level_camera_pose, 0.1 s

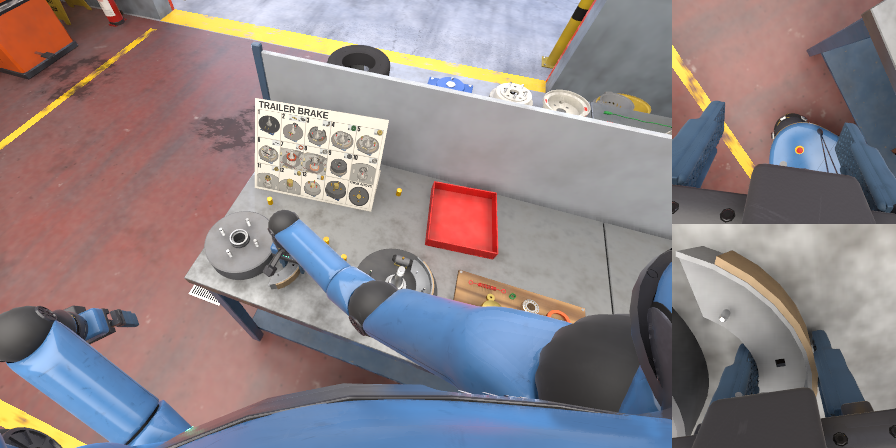R -123 869 409, 0 100 0, 95 0 -32, 46. L -478 682 167, -14 96 24, 87 0 50, 94. Base. Camera 879, 0 84 54, 100 0 0
R469717352500600500595500468046 L380670292486596524587500550094 B500500500

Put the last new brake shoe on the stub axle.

R473712352500600500599500483030 L381670292
